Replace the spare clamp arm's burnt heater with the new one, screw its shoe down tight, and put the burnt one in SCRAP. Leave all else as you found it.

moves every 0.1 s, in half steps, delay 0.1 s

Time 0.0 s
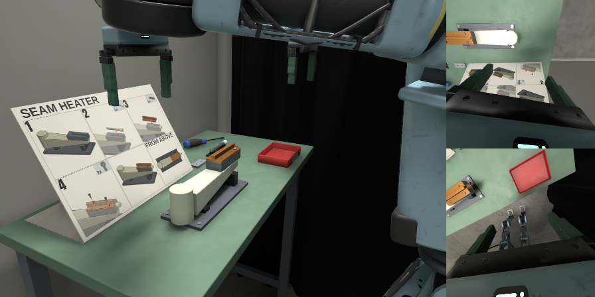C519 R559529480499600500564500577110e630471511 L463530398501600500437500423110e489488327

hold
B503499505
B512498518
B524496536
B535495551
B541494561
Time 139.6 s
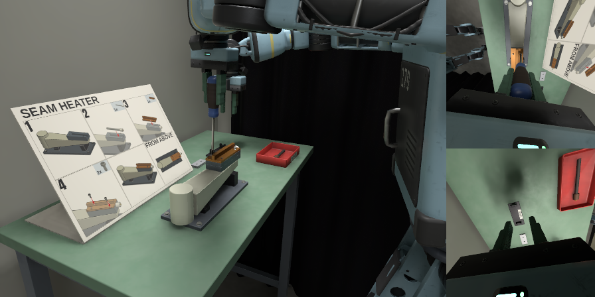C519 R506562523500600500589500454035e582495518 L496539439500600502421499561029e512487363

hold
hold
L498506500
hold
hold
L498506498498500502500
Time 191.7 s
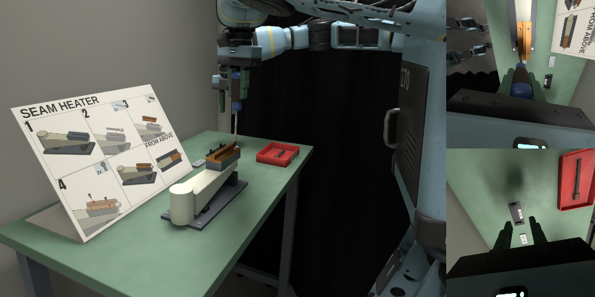C519 R506562523500600500589500454035e582495518 L512538454500600500423500564029e521479378

L500512500500496500500
hold
L500506500
hold
hold
L500506498500548500500
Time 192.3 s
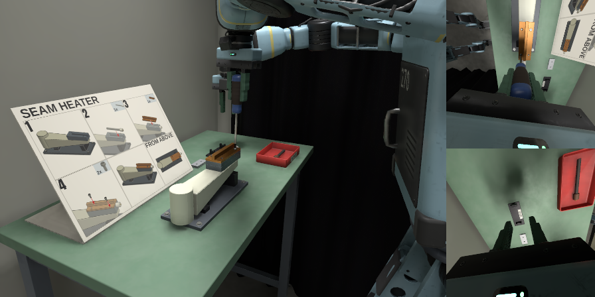C519 R506562523500600500589500454035e582495518 L512539454500600500421500561029e520479378

L502508498500596500500
L502508496500614502500
L500510496500616502500
L500510496498618500500
L498510498498616500500
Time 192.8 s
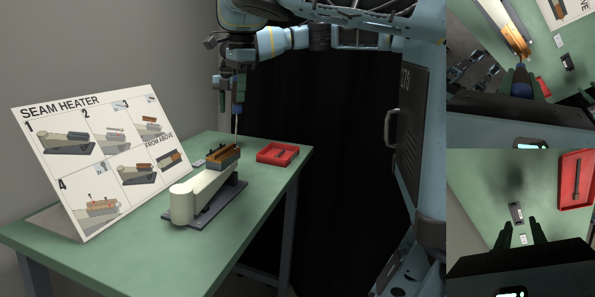C519 R506562523500600500589500454035e582495518 L512540454500600501485499599029e519481377

L498510498498616500500
L498510496500616500500
L498510496500618502500
L496510498500616500500
L496510500498616500500
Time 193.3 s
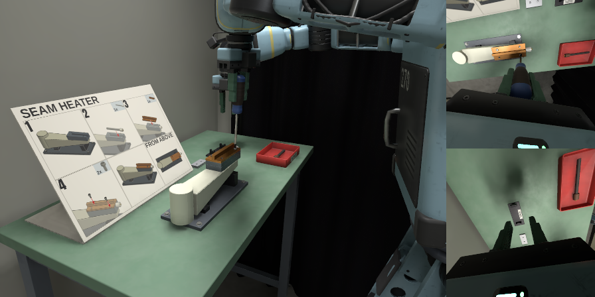C519 R506562523500600500589500454035e582495518 L512540453500600500580500560029e518484376

L496510500498616500500
L496510500500616500500
L496510500500616500500
L496510502500616500500
L498510502498616500500
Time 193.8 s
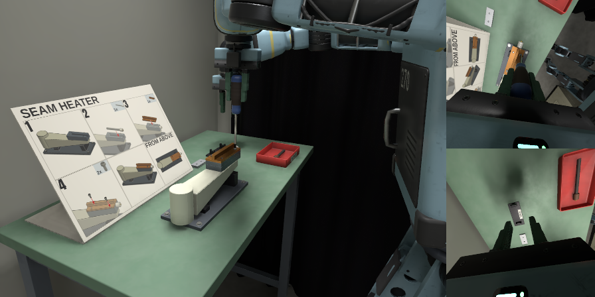C519 R506562523500600500589500454035e582495518 L511540453500600500591500458029e518486376

L498510504498614500500
L498510504498616500500
L500510504498618500500
L500510502500614500500
L500510502500588500500
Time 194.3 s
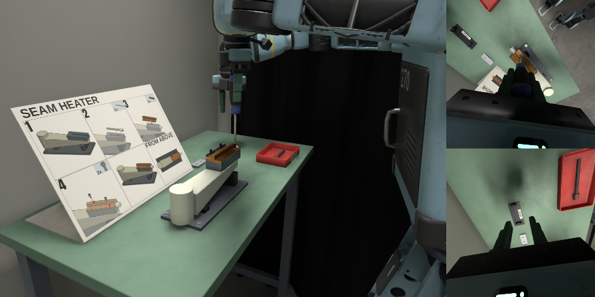C519 R506562523500600500589500454035e582495518 L510540453500600500509500400029e518487377

L500510502498558500500
L502510502498546500500
L500500500500484500500
hold
hold
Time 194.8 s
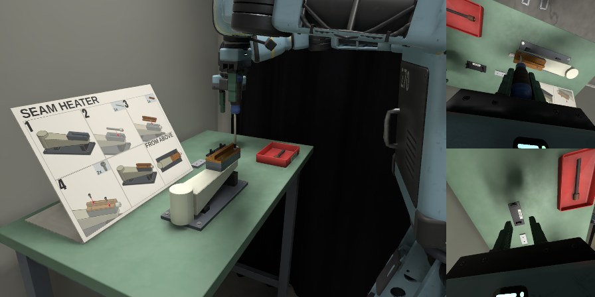C519 R506562523500600500589500454035e582495518 L510540454500600500470500405029e518488377

hold
L500500500
R501496490496498500516 L500494500
R503484470488494501500 L500484500
R507470444476490500500 L500468498
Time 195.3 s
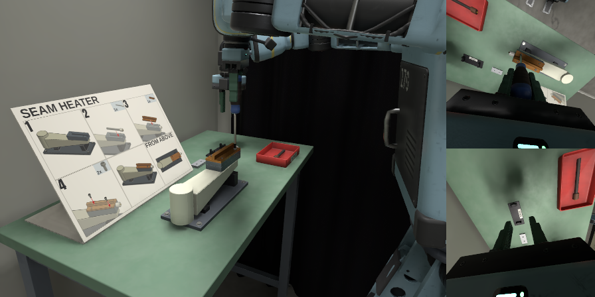C519 R506562522500600499589500455041e582495518 L510539454500600500475500403029e518488377

R509458421466484499500 L502454498502498498500
R511448405460482500500 L507458491515486493500
R512442395456480500500 L512476475536466483500
R512440393454478500500 L518492461553452475500
R512438391454478500500 L518498455559444471500
